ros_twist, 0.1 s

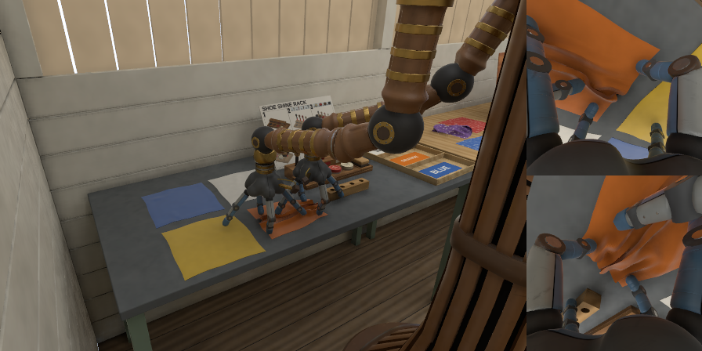R 483 145 17, -1 -1 -100, 100 -8 -1, 78, tips 0 -52 179, 135 0 167, 0 45 177, -132 -2 168. L 484 340 18, 1 1 -100, -95 30 -1, 99, tips 0 60 178, 136 0 166, 0 -59 178, -132 0 168. Base. Camera -364 844 640, 78 -46 -42, -51 -86 -1

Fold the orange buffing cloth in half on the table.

right_twist: {linear: {x: 0.000, y: 0.000, z: 0.000}, angular: {x: 0.00, y: 0.00, z: 0.00}}
right_gripper: {position: 0.116}
right_thumb: {thumb_x: 0.000, thumb_y: -0.145, thumb_z: 0.001}
right_index: {index_x: 0.032, index_y: 0.000, index_z: -0.024}
right_middle: {middle_x: 0.000, middle_y: 0.152, middle_z: 0.006}
right_ring: {ring_x: -0.024, ring_y: 0.001, ring_z: -0.017}
left_twist: {linear: {x: 0.000, y: 0.000, z: 0.000}, angular: {x: 0.00, y: 0.00, z: 0.00}}
left_gripper: {position: 0.115}
left_thumb: {thumb_x: 0.000, thumb_y: 0.066, thumb_z: 0.001}
left_index: {index_x: 0.020, index_y: 0.000, index_z: -0.016}
left_middle: {middle_x: 0.000, middle_y: -0.081, middle_z: 0.001}
left_ring: {ring_x: -0.048, ring_y: 0.000, ring_z: -0.037}
cmd_vel: {linear: {x: 0.000, y: 0.000}, angular: {z: 0.00}}
